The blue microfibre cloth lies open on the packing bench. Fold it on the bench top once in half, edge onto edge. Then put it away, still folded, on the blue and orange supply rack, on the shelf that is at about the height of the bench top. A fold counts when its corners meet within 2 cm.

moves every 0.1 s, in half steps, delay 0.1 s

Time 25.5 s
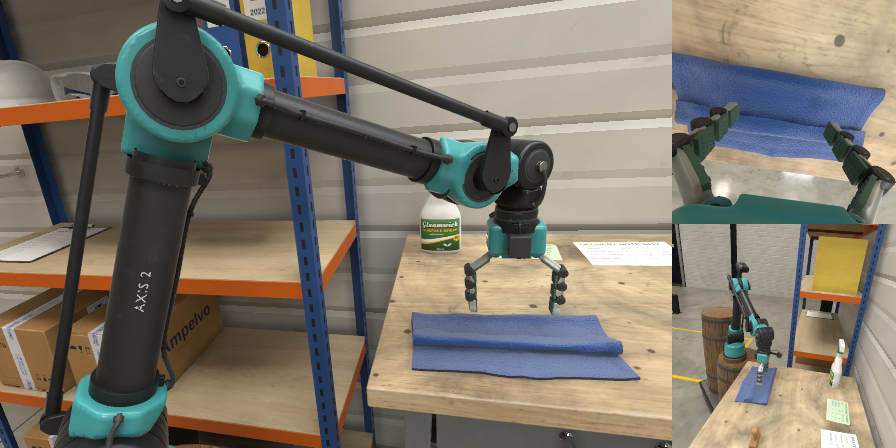C518 R564595407500600500597500477116

R498498501500500500500
hold
R497500499
R498514497
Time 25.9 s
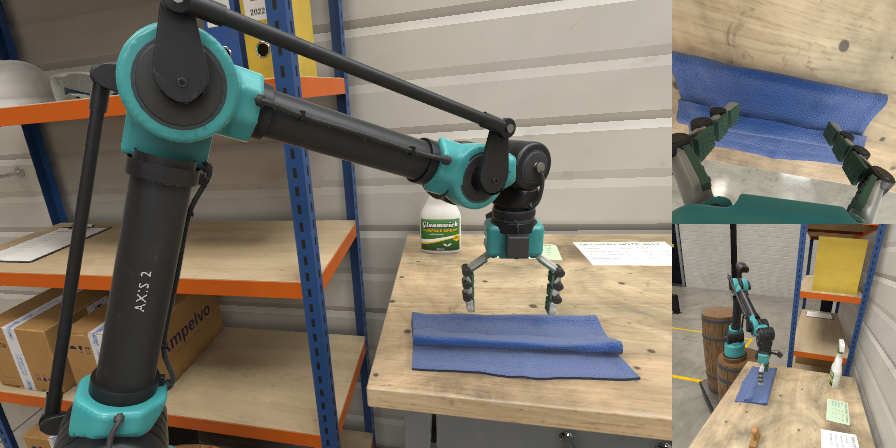C518 R563596407500600500598500478116

R498530497
R499538494
R496536489
R493522476
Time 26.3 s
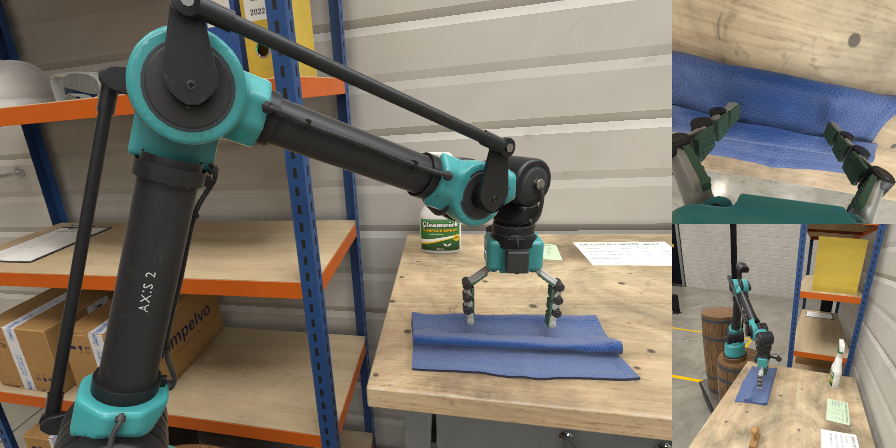C518 R563604406500600500598500478116

R491508466
R489500462
R489498462
R488496461
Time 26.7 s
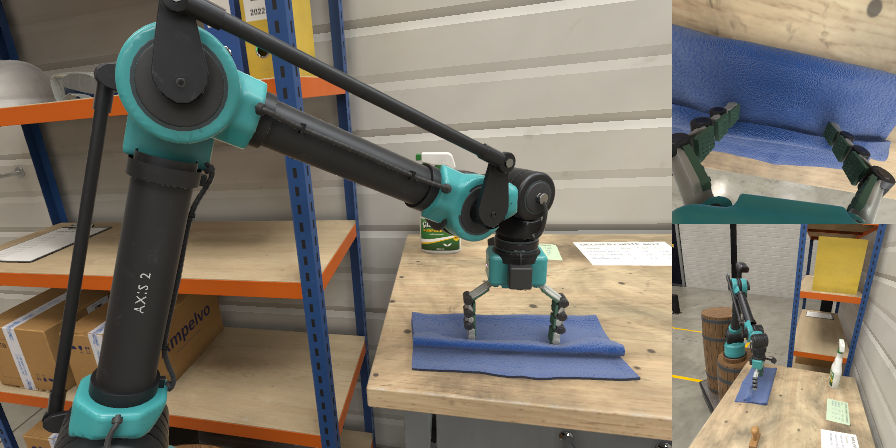C518 R561605398500600500598500478116

R490496459
R488498461
R490498459
R489498462
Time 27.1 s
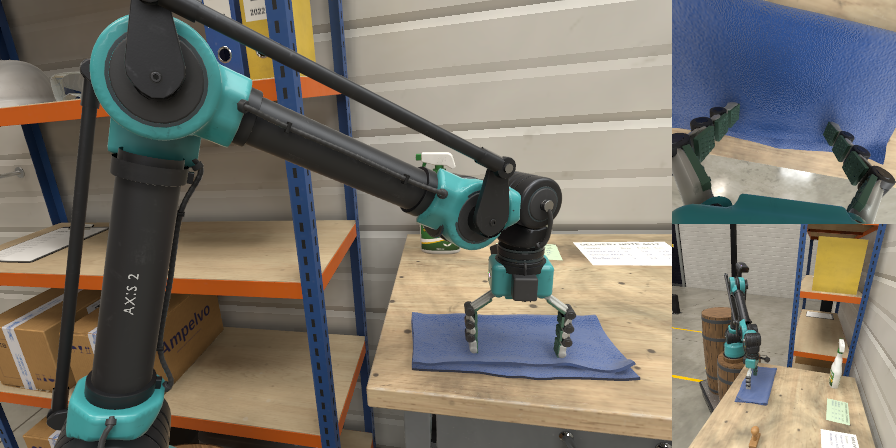C518 R559605390500600500598500478116

R491498461
R488498461
R488496461
R491494461
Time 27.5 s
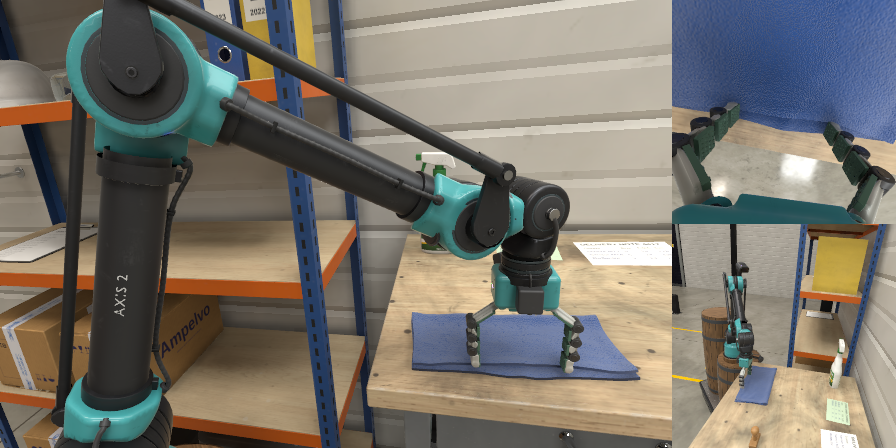C518 R557605382500600500598500478116

R493488465
R497464472
R507440484500500500480
R528432511
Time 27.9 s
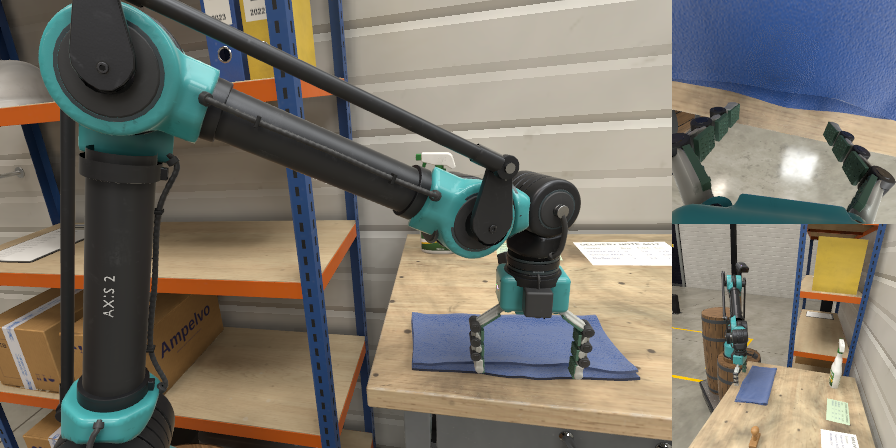C518 R557600375500600500598500478116

R548436537500500500460
R561442552
R563448555499500498460
R562452556499500498461
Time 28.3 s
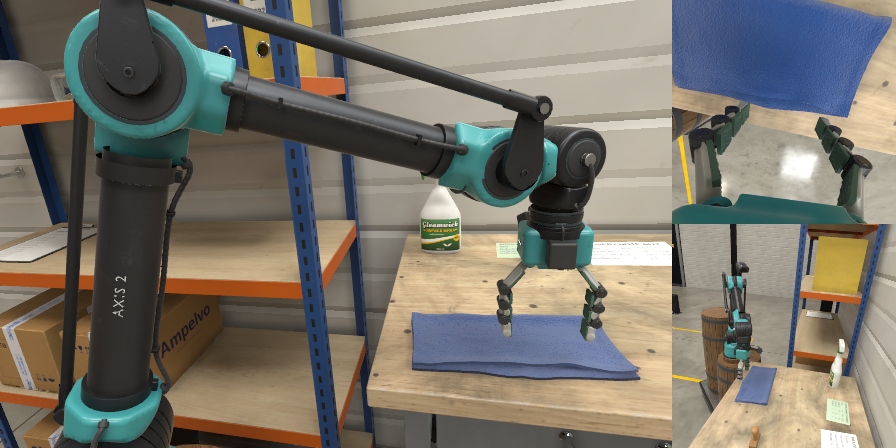C518 R568588383499600500598501478089

R558454554500500500465
R547462544502500499500
R535472531
R517484518
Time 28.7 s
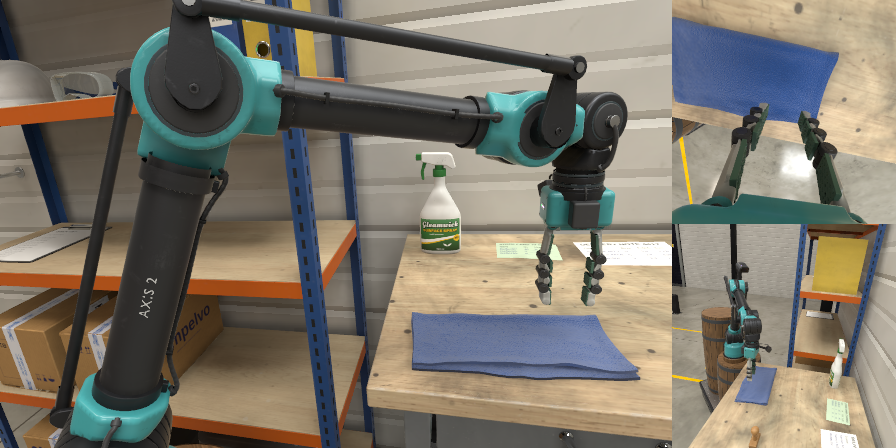C518 R579579392499600500597501478047

hold
hold
hold
R512514500500500500497
R526534501500500500494
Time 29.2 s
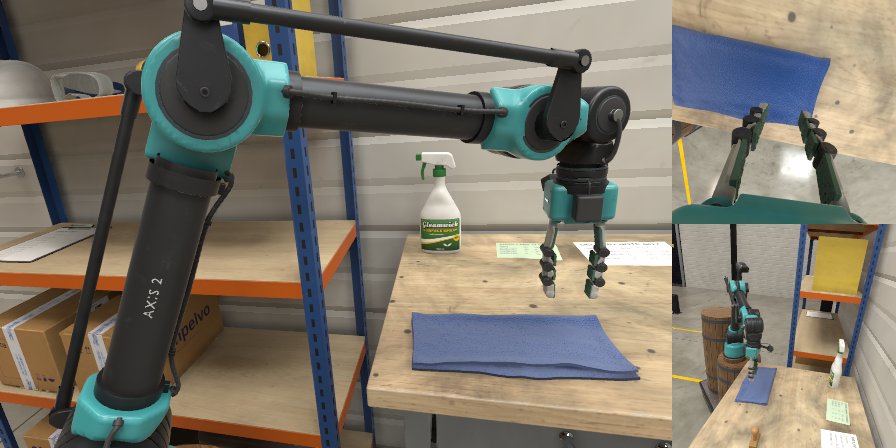C518 R581578394500600500598500478047

R539552500
R544560499499500498492
R538556498
R525544499
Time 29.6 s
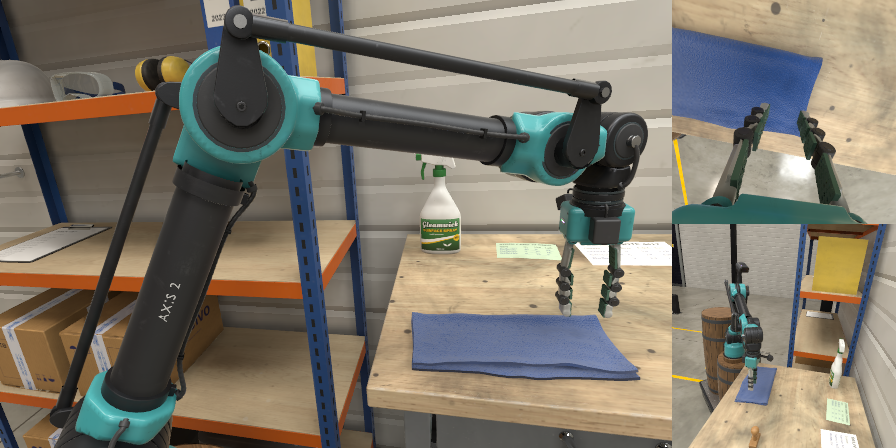C518 R590591394500600500598500478039

R514536501
R507534500
R502534499500500500500
R498530501
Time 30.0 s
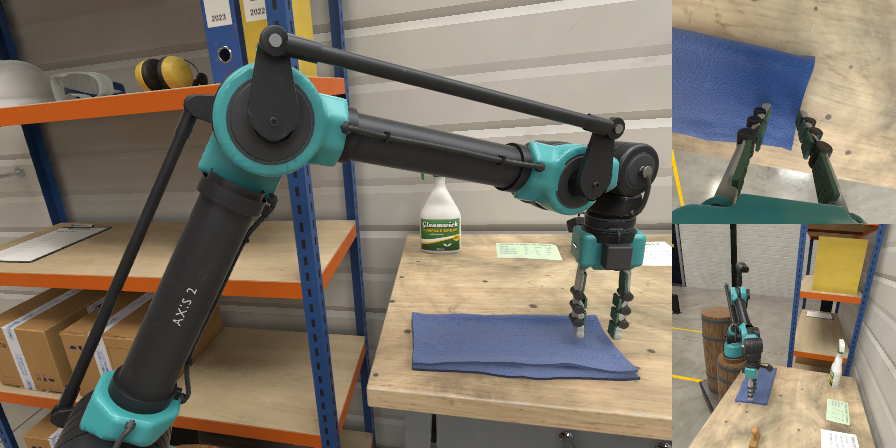C518 R593599394500600500598500478039

R498516501
hold
hold
hold
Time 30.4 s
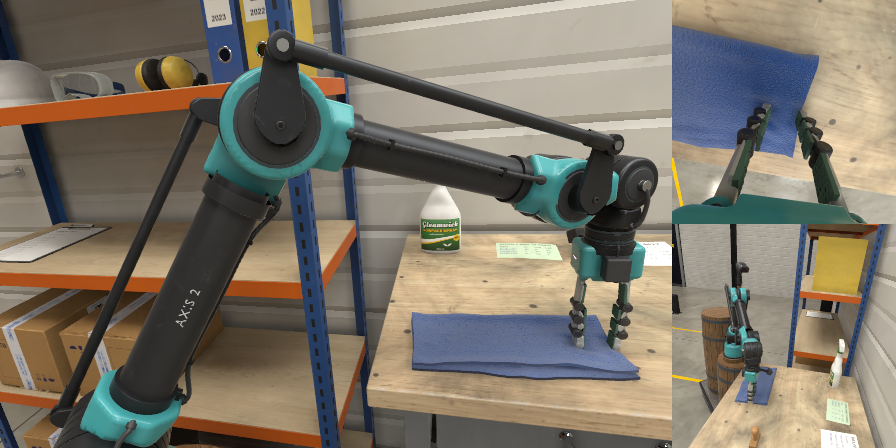C518 R593602394500600500598500478039

R494504501500500500490
R488504503500500500490
R486502504500500500490
R483502503
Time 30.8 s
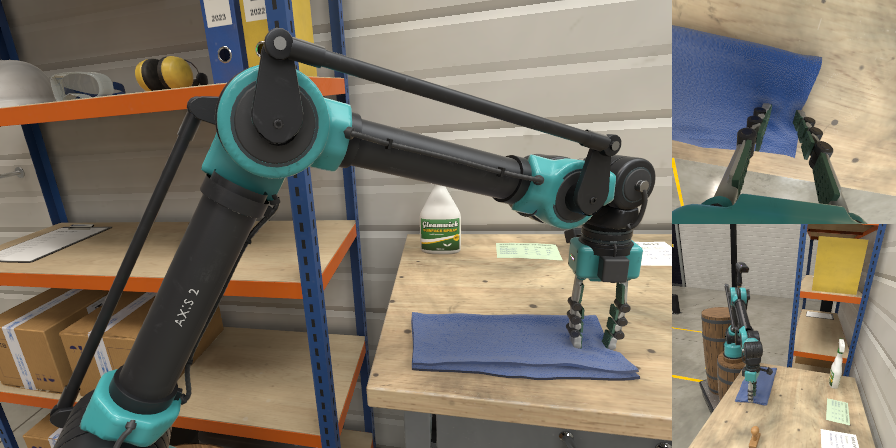C518 R592602394500600500598500478038

R483502503500500500490
R486502504500500500490
R490502503500500500490
R494502501500500500490
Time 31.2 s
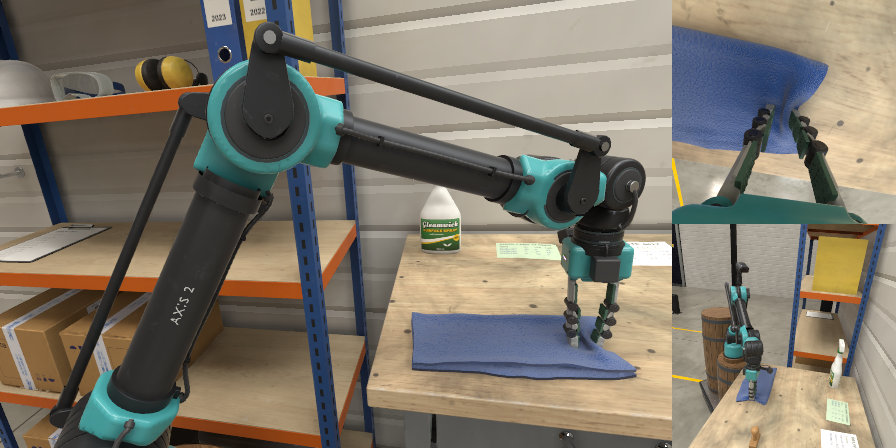C518 R590602394500600500597499478028

R496502500501500502490
R497502502501500502490
R497502502500500500490
R497502502500500500491
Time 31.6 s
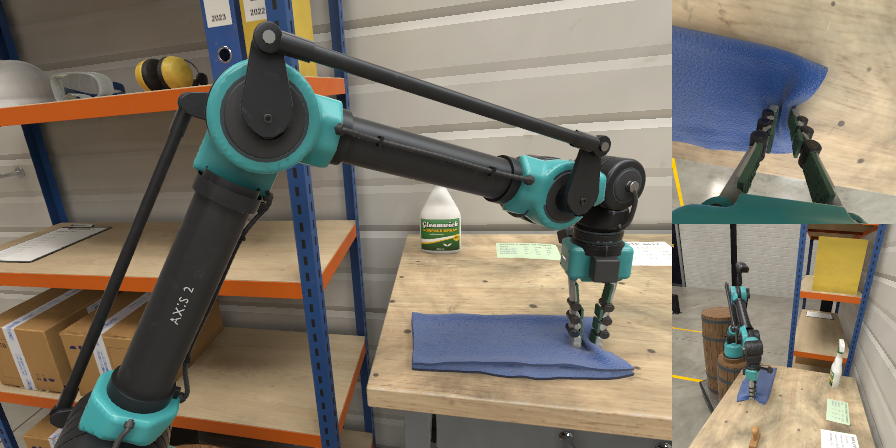C518 R589602394500600500597500478015

R497502502500500500494
R496502500500500500495
R496502500500500500495
R498502501500500500495
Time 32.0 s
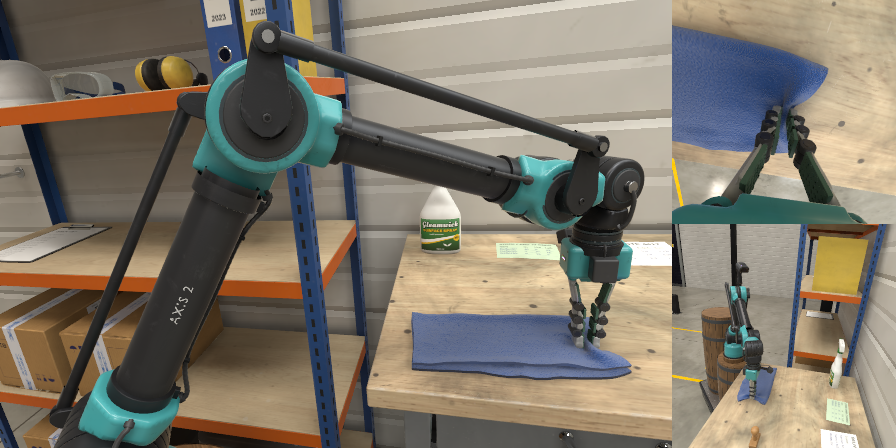C518 R589602394500600500597500478008

R498502501
R497498502
R490478503
R481456504
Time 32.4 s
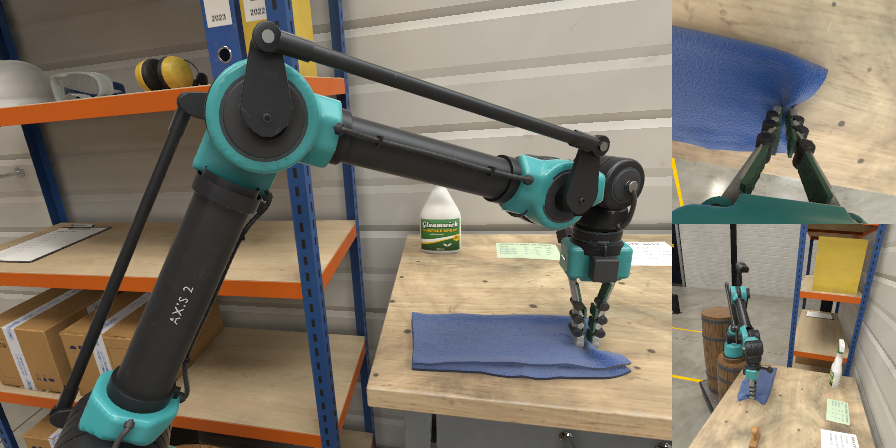C518 R589601395500600500598500478007

R474440506
R471432506
R467430508500498500500
R458432508500496500500
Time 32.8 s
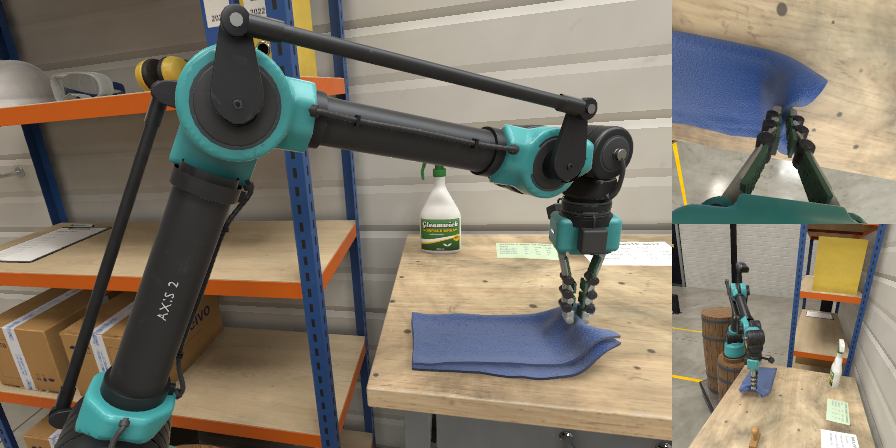C518 R584589396500600500598500478007

R446430511500494500500
R435426513500492500500
R427422518500492500500
R422420518500492500500
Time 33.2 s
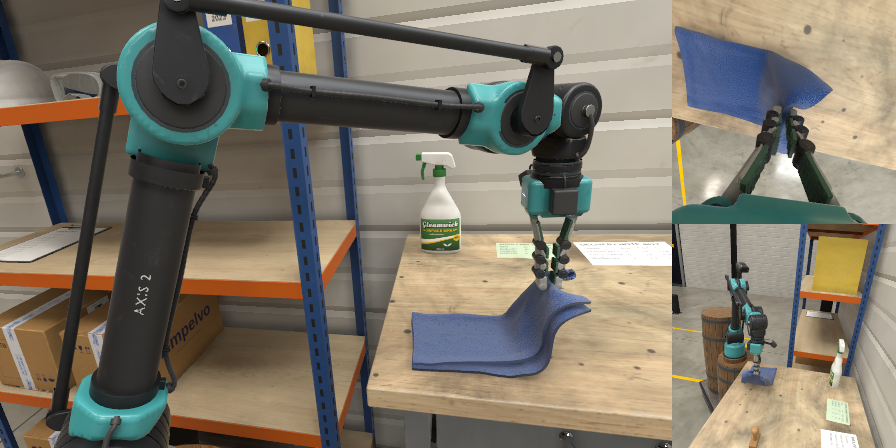C518 R572574398500600500599500483007

R421420517500490500500
R421420517501490502500
R423420516501490502500
R421420517500490500500
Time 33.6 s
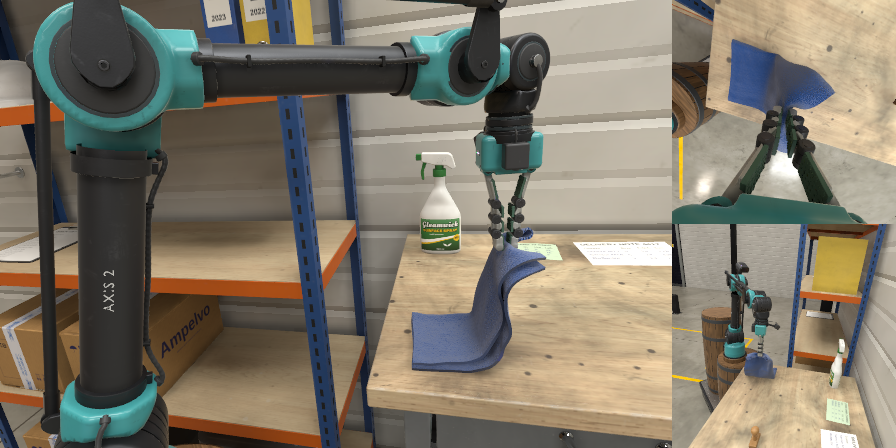C518 R556558402500600500599500490007

R421422517500490500500
R421422517501490502500
R419426516501488502500
R413430514500486500500
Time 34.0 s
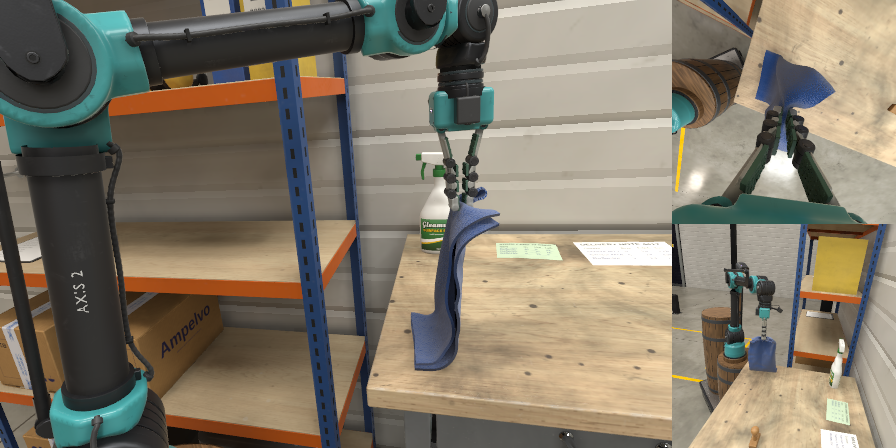C518 R539541406500600500600500497007

R407440511500482500500
R402448507501480502500
R397460503501478502500
R393470501501476502500
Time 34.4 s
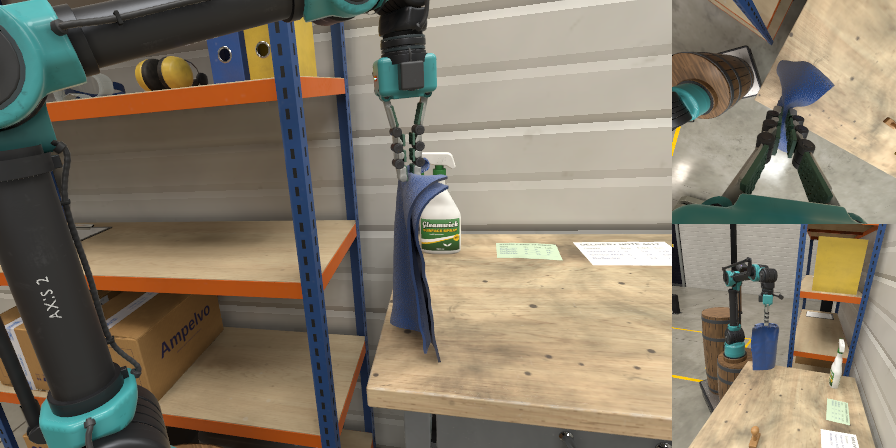C518 R519529408501600500599499510007

R391480500501474502500
R389490497501472502500
R388496495500470500500
R389498494500468500500
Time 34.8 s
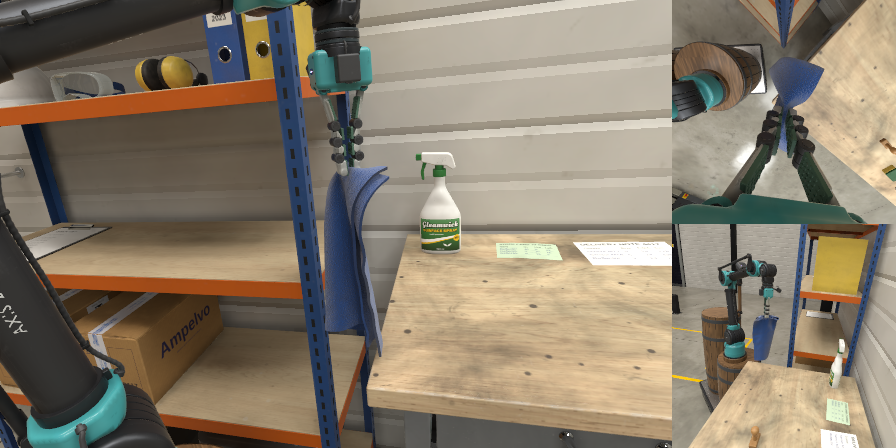C518 R496526408501600500596499529007

R390500496501468502500
R390500498501468502500
R389502505503468501500
R391504512504468500500
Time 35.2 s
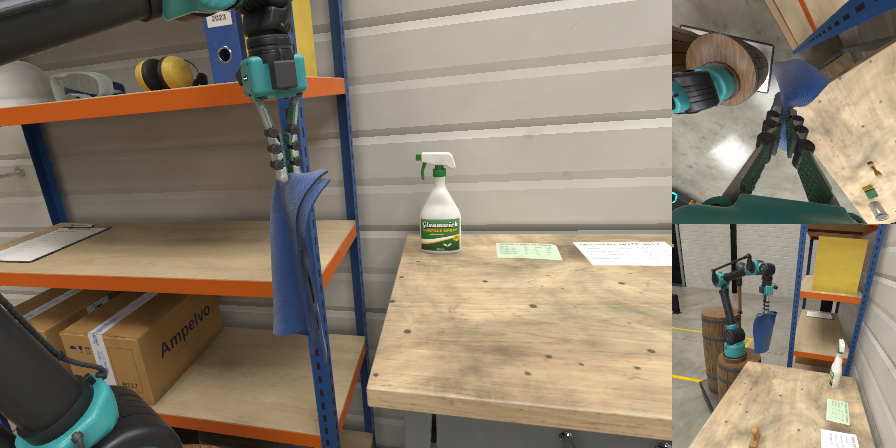C518 R472526407502600500586498551007

R391506521506468499500
R394506528508468498500
R395508535510466497500
R397510543511466496500
